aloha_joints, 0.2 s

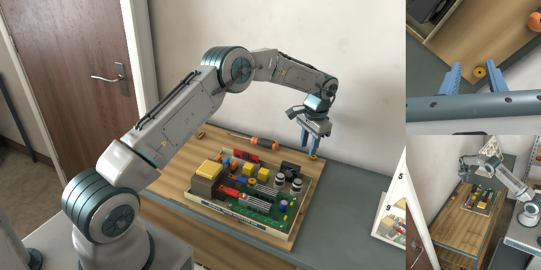R joints 10 59 -18 60 17 64 8, 690 -219 82, -1 0 -100, 58 81 -1, 38. Torso joints 555. Base. Camera -158 -390 702, 67 47 -57, 56 -83 -2
[0.183, 1.028, -0.315, 1.051, 0.297, 1.112, 0.136, 0.35, 0.555, 0.000, 0.000, 0.000]

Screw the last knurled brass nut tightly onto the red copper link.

[0.239, 1.118, -0.235, 0.891, 0.230, 1.150, -0.172, 0.35, 0.555, 0.000, 0.000, 0.000]
